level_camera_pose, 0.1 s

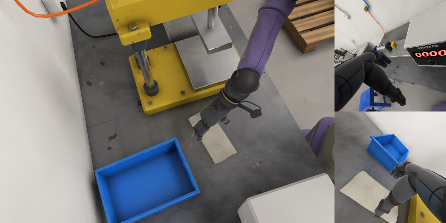R 56 792 339, -1 100 0, -90 -1 -43, 83, tips 17 -12 104, 26 92 107, 7 92 107. L 462 618 56, 0 100 0, 48 0 88, 83, tips 17 11 104, 26 -92 107, 7 -92 107. Camera 868, -10 89 45, 99 11 0
R514698335499600500410499457083t500500500i500500500m500500500 L616655264500600500548500588083t500500500i500500500m500500500

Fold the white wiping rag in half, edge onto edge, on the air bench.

R514700335499600500410499457083
